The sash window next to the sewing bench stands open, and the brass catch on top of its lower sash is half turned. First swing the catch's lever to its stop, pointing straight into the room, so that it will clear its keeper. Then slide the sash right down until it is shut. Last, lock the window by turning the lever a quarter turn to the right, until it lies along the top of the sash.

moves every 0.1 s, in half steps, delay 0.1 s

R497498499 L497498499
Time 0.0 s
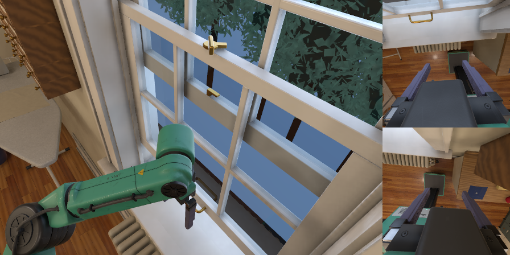C543 R541631234500600500564500424080e514604173 L495642325500600500565500424080e432615303

R497494499 L497494499
R497480499e501482502 L499480498e504482499
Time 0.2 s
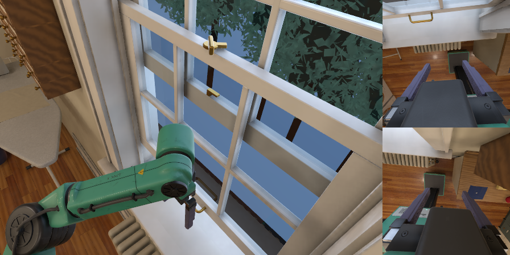C543 R541630234500600500564500424080e514604173 L495641325500600500565500424080e432615303

R497464499e503464501 L497464497e502464499
R497452497e499456504 L497450497e504456499
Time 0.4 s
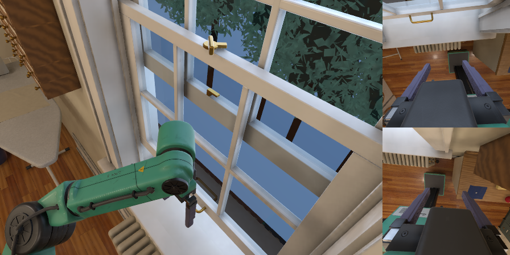C543 R541626234500600500564500424080e514600173 L495638325500600500565500424080e432611303

R497448497e498456507 L497448497e509458497
R497450497e500456506 L497450499e508458497
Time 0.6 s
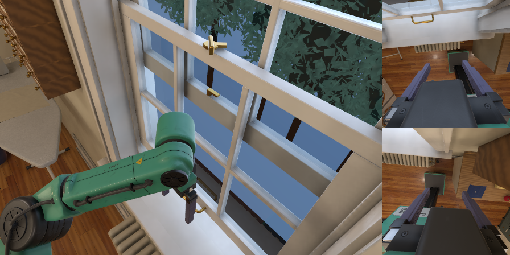C543 R540621234500600500564500424080e514595174 L495632325500600500565500424080e433606303

R499454498e501458504 L497456499e504458499
R500460500e501460502 L497460499e502460499
